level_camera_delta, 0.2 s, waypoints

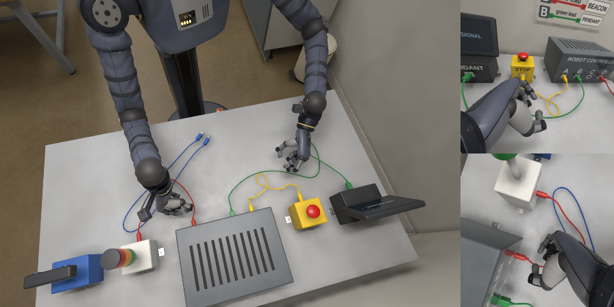R -123 758 110, 70 67 -22, -71 70 -11, 14, tips 17 26 106, 17 68 108, 6 44 74, -10 40 66, -21 39 59. L 192 751 279, -64 72 -28, -40 0 92, 14, tips 17 -27 106, 17 -68 108, 6 -44 74, -10 -40 66, -21 -40 59. Base. Camera 826, 2 92 38, 100 -2 0

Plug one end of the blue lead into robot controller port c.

R485466521500500500501t499499500i500500499m500500500r500500500l500500500 L500500500500500500499t500500500i500500500m500500500r500500500l500500500 B500500500
